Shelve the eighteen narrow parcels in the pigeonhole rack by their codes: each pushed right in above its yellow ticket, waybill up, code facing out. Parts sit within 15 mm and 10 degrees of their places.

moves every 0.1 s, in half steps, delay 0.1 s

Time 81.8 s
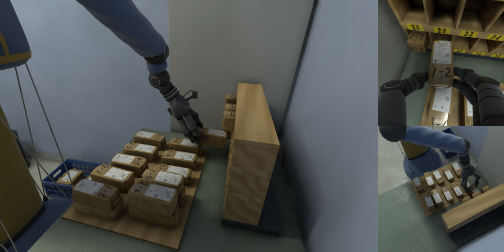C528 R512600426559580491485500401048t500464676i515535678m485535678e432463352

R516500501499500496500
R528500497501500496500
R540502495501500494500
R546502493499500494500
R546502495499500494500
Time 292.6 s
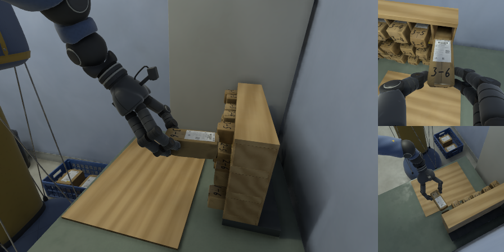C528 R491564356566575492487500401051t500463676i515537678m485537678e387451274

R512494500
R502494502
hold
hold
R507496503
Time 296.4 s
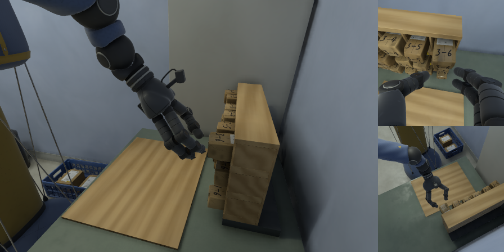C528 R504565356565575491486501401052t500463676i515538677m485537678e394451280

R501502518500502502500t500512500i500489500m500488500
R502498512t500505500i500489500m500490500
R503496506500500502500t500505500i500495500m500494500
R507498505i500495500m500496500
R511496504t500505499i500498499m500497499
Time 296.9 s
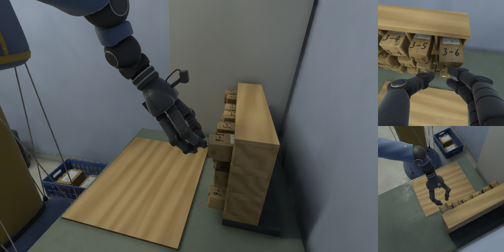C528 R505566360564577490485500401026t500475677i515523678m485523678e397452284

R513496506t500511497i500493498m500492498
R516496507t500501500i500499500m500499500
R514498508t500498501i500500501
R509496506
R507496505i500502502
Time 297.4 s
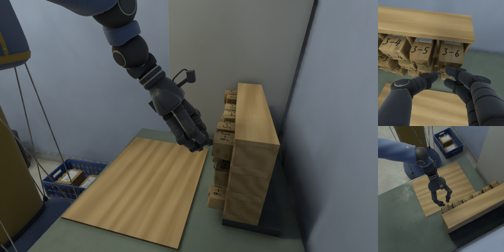C528 R509567361563577491485500401016t500481676i515519677m485519678e399452286

hold
Ri500503502
hold
hold
R497496505t500498500i500505502m500502500
R487496507t500496500i500508502m500504500
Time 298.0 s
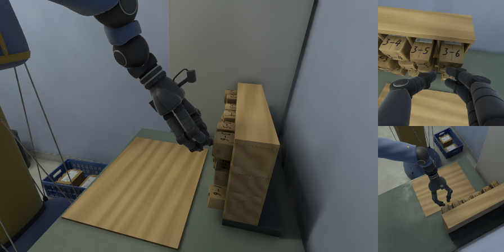C528 R509566361563577490484500401019t500478677i515519678m485520678e400452287

R468496512500498498500t500495500i500509501m500505500
R449496522499500496500t500497500i500503499
R440496536498502490500t500490500i500508499m500510500e498504498
R440500548495502483500t500496500i500501499m500504500e510514510
R444506559494504477500t500490500i500509500m500510500e523526524
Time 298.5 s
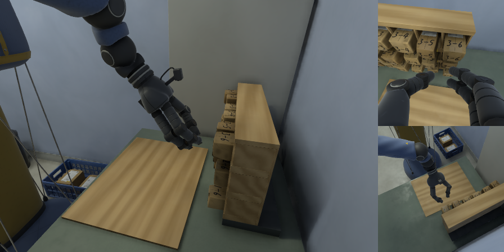C528 R501566365566575490484501401032t500472677i515528679m485526678e399452285

R447512567493504473500t500497500i500502500m500503500e533538537
R450512570494506469500t500490500i500510500m500511500
R450514570494506469500t500497500i500502500m500503500
R460508558495504474500t500490500i500510500m500510500
R470506544494504481500t500484500i500516500m500516500e528564542
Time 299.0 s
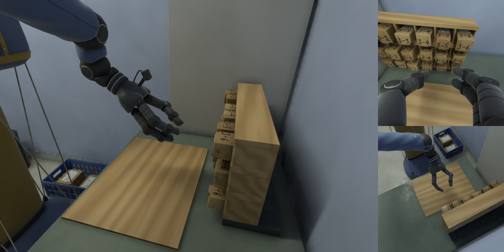C528 R488568381581556484481500402054t500461677i515537679m485537678e407463295

R474504535495504485500t500477500i500523500m500523500e521574535
R474504535497502484500t500499500i500502500m500502500e503604526
R478506535497502486500t500498499i500502499m500502499e483634509
R482504526498504488500t500494499i500507499m500507499e467642498
R488500512498504490500t500481500i500519500m500519500e473592499
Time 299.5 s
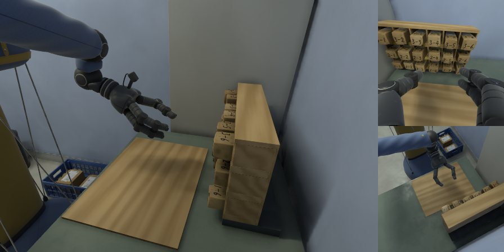C528 R481570390588545482480500402079t500448677i515550679m485550678e409488301

Rt500482500i500518500m500518500e493534503
R495496507t500489500
hold
hold
hold
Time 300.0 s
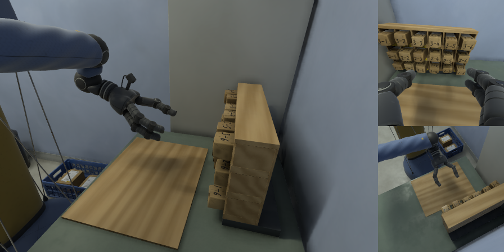C528 R481570391589541480478501402118t500429677i515570679m485569678e404503301

hold
R491494506
R491494508
hold
hold
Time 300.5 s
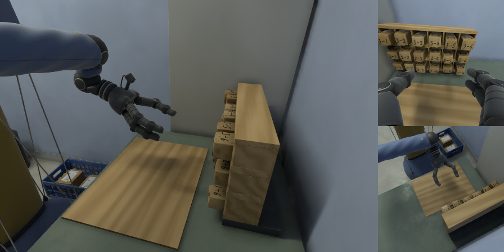C528 R480570391589541480478501402119t500428677i515570678m485570678e402506300

hold
hold
hold
hold
hold
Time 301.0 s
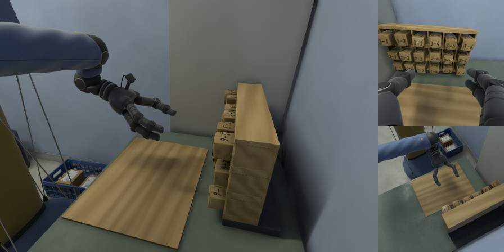C528 R480570391589541480478501402119t500428677i515570678m485570678e402505300

hold
hold
hold
hold
hold
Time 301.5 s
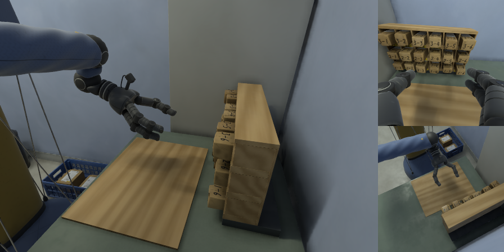C528 R480570391589541480478501402119t500428677i515570678m485570678e402505300

done
